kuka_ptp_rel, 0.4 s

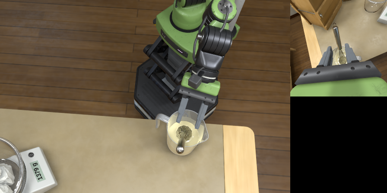R joints -66 25 -27 80 1 33 -164, 436 393 243, 62 36 -69, 50 -87 0, 40. Torso joints 178. Camera 708 534 1002, -27 -32 -91, -76 65 0

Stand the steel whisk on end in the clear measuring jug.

PTP_REL {A1 -3.66, A2 -4.47, A3 -1.06, A4 2.39, A5 3.00, A6 2.12, A7 -1.53}
GRIP(80.5)
